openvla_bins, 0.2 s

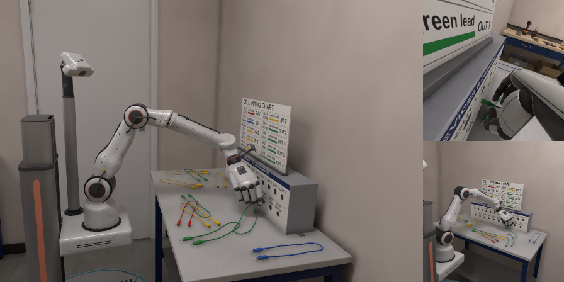R 196 273 1335, 29 91 29, 26 22 -94, 7, tips 24 46 155, 25 88 157, 9 62 105, -14 57 94, -30 56 84. Base. Camera 573, 4 -98 -20

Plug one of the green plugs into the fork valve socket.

128 128 128 128 128 128 0 128 132 128 128 124 128 128 128 128 128 128 128 128 128 128 128 128 128
